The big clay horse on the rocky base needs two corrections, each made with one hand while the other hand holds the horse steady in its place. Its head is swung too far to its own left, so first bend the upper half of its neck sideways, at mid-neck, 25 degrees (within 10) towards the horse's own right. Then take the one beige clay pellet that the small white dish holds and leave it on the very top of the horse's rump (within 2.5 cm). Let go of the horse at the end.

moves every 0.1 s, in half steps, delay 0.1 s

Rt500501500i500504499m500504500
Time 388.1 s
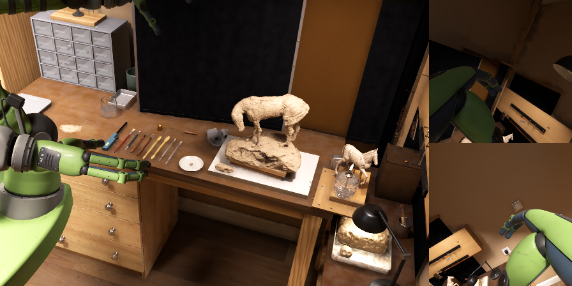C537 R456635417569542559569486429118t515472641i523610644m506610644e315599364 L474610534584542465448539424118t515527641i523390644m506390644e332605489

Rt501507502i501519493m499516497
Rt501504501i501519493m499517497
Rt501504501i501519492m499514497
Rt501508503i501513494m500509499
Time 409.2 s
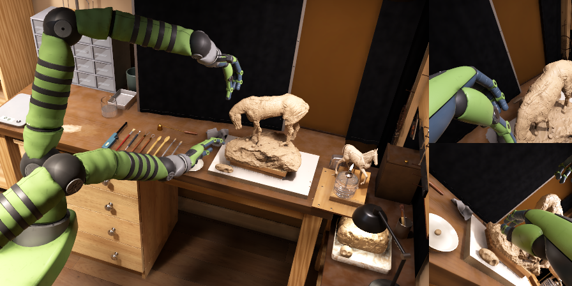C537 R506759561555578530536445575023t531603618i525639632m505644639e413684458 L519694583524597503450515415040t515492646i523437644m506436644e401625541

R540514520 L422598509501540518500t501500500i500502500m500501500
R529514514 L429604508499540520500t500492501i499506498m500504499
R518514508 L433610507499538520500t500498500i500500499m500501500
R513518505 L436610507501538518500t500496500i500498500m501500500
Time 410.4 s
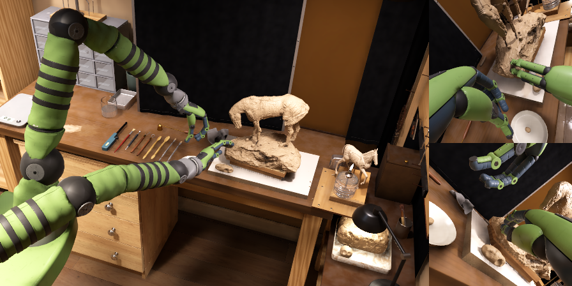C537 R515766566556577531535444575024t531603618i525639632m506646638e417704461 L488747586495600497409494459025t515480647i523439644m506439644e403627544

Rm499482508 L489576499500504503500
L493560498
Rm500486505 L496538501
Rm500491504 L499518499
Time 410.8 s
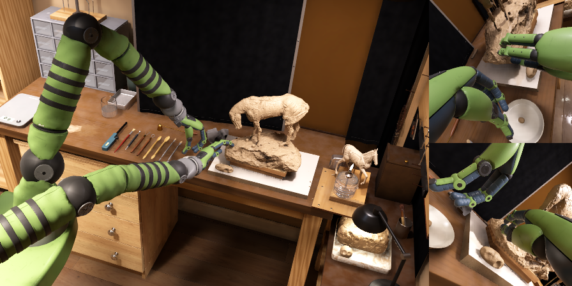C537 R515765566557576532534443575021t531603618i525639632m504640641e417704461 L487760587493600498408493461026t515480647i523439644m506439644e411631548

Rm501495503
Rm502499501
Rm503501500
Rm503501500
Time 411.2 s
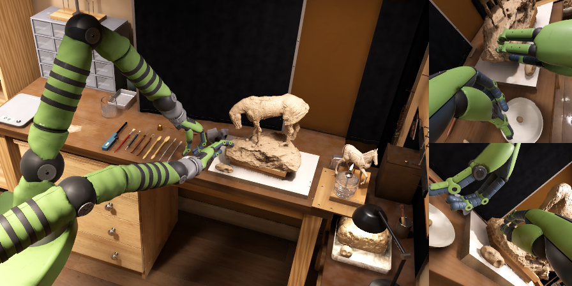C537 R515765566557576532534443575023t531603618i525639632m506644639e417704461 L487762587493600498408493461026t515480647i523439644m506439644e412632550

hold
Rm500495503
Rm498491505
Rm496487506
Rm495485507 L497498497i500501500m500501500
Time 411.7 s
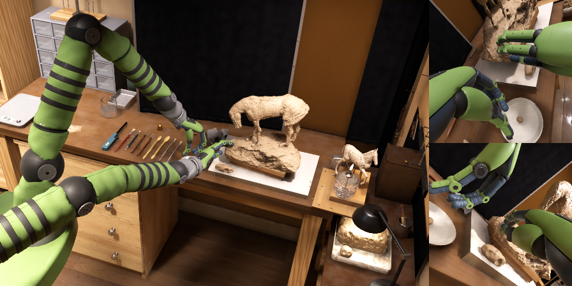C537 R515766566556577531535444575025t531603618i525639632m507648637e417704461 L487762587493600498408493461026t515480647i523439644m506439644e411632550

Rm494484507 L497502494t500496500i499503499m500502499
Rm496484507 L499506493t500498500i500502500m500503500
Rm499487506 L500510492i500501500m500501500
Rm503490505 L500510492t500495500i500503499m500502499
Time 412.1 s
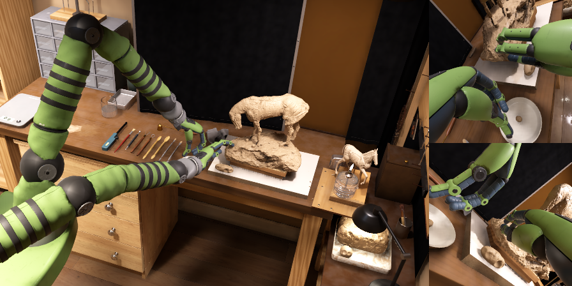C537 R514765566557576532534443575022t531603618i525639632m502641640e417704461 L487762586493600497408493461022t515478647i523441643m506441643e411633550

Rm506494504 L500508492t500499500i500501500m500501500
Rm508498503 L500508492t500496500i500502499m500502499
Rm508499502 L502508490t500501500i500500501m500500501
Rm505499502 L500508492
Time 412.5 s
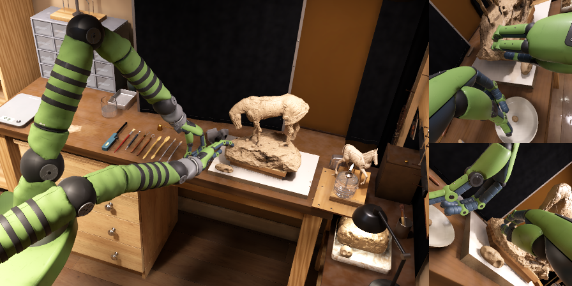C537 R515765566557576532534443575023t531603618i525639632m507644640e417704461 L487764585493600498408493461018t515475647i523443643m506442643e412633551

Rm501495502 L500508492t500501500
R496506496m495494502 L499508493
Rm491495501 L497508494
Rm488493502 L499508496
